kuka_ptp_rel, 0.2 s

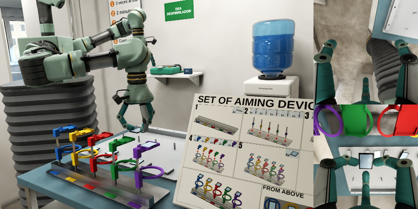R joints 69 75 -63 89 -136 119 43, 436 -535 146, -1 -1 -100, -33 94 -1, 33, tips 0 -26 133, 23 14 133, -19 11 131. L joints 110 23 -89 102 -109 116 -49, 449 64 307, 0 0 -100, 0 -100 0, 142, tips 0 82 147, 71 -41 147, -71 -41 147. Torso joints 426. Base. Camera 455 -1375 407, 4 98 -21, 100 -6 -6

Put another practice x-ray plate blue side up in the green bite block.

R: PTP_REL {A1 1.65, A2 2.33, A3 -1.05, A4 -2.96, A5 -1.06, A6 1.98, A7 -5.73}
R: GRIP(18.3)
L: PTP_REL {A1 -0.02, A2 0.04, A3 -0.02, A4 -0.03, A5 0.00, A6 -0.01, A7 -0.07}
